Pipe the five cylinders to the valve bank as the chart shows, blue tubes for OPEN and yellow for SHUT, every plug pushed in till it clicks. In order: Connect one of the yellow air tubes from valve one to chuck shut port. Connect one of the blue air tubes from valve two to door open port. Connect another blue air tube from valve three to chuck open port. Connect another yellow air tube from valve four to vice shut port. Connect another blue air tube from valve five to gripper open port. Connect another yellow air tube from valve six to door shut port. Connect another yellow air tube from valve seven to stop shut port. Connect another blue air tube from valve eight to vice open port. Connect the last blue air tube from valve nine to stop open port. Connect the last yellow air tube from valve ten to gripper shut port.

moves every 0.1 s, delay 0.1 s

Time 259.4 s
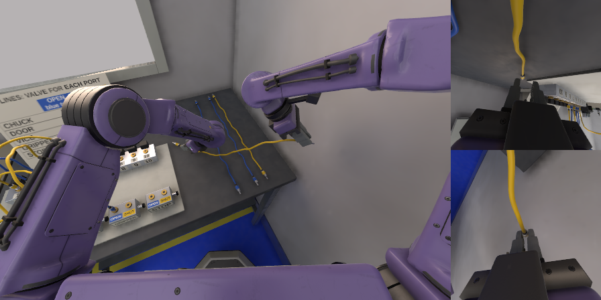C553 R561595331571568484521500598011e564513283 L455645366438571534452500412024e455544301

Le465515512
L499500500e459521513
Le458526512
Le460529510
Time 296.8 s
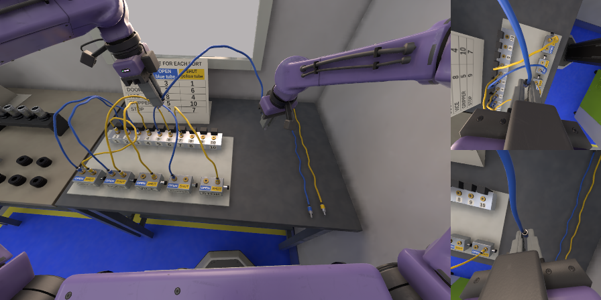C553 R535604359490596526594500534011e576512279 L454574348518598500500500400011e400528278

B481498566
R502500500 B483499557
B486499547
L502500500 B489499536
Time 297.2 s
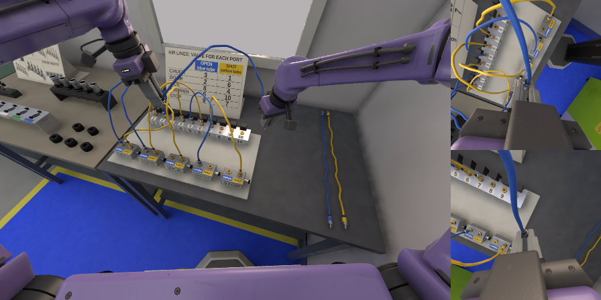C553 R535604359490596526594500534011e575512279 L454574348518598500500500400011e400528278

L503500501 B492499525
R502501501 B496499513
L503500501
R502501501
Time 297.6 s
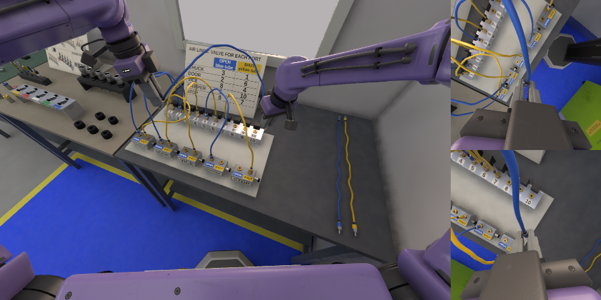C553 R535604359490596526594500534011e576512280 L454574348518598500500500400011e400528278

hold
L500500500
hold
hold
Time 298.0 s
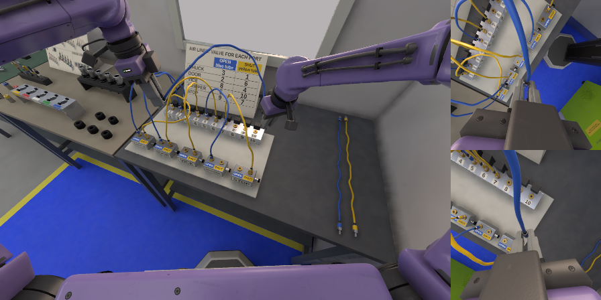C553 R535605358490596526594501534011e575512279 L454574348518598500500500400011e400527277

hold
hold
B500500500
hold
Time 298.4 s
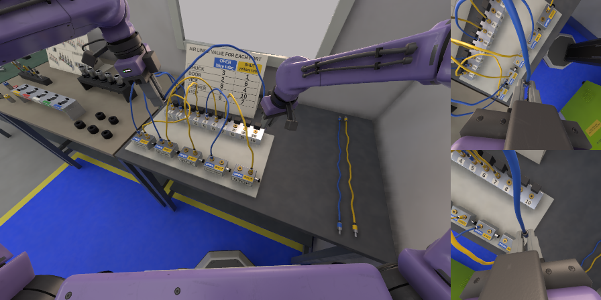C553 R535605358490596526594501534011e576512279 L454574348518598500500500400011e400527278

R499501501501499500500 L500502500500499499500
R499503505503498501500 L500508500501496497500
R498506512506496502500 L500517501501492493500
R496510519509494504500 L500526502501487490500
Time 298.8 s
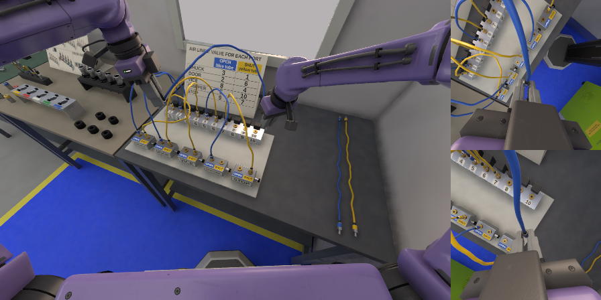C553 R535605359490596527594500534011e576512279 L454575349519598500501500400011e399528278

R495513525511492504500 L499532503501484487500
R493515527512492505500 L499536503502483486500
R493516528512491506500 L499537504503482485500
R491515528513491506500 L500537504504482485500
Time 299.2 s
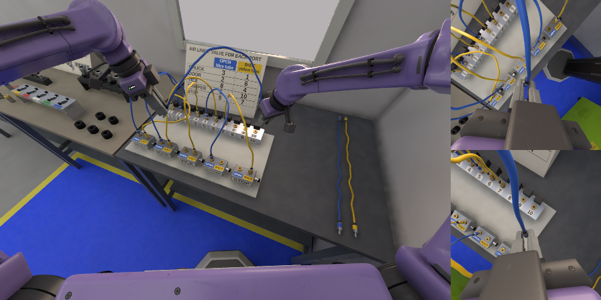C553 R534609366483592536591500541011e577515283 L454584349530595506517500401011e393533275

R488515527512491506500 L500536504504481485500
R485515526512491506500 L500535505505482485500e475526487
R482514526511490507500 L499535505506482486500e476526486
R480515525511490507500 L498535506507482486500
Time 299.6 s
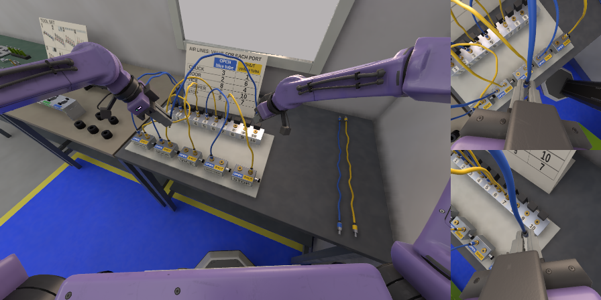C553 R530614375473585545586500550011e579521289 L454596351543589517537500407011e384540271

R478515524510489507500 L498536506508481487500
R478515523510489507500 L498536506508481487500
R478515523509490507500 L499536506508482488500
R478515524508491507500 L500537507508484489500
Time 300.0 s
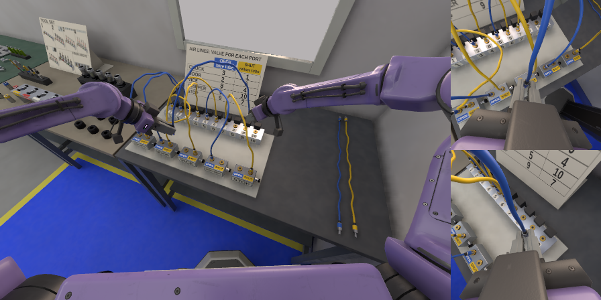C553 R523619383462578550580501560011e582530296 L453608353550579534556501417011e378548267

R478518524507493506500 L504539508506488492500
R479520524 L508540509504493495500e507505516
R481523521 L511540509e512503523
R485525517 L510539509e513503524
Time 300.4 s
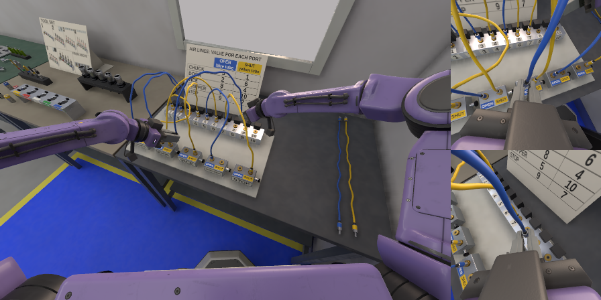C553 R516625390452571552574501567011e584542303 L454620356552571547567500426011e377551268

R489524512 L507534507501499500500e512503521
R494521506 L503526504
R497515502 L501517501
hold
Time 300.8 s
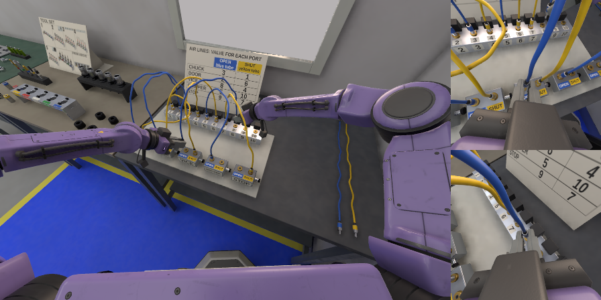C553 R512633395452570552574501568011e580549307 L457631358552570549568500427011e381552275

R500504499
L500501500
hold
hold
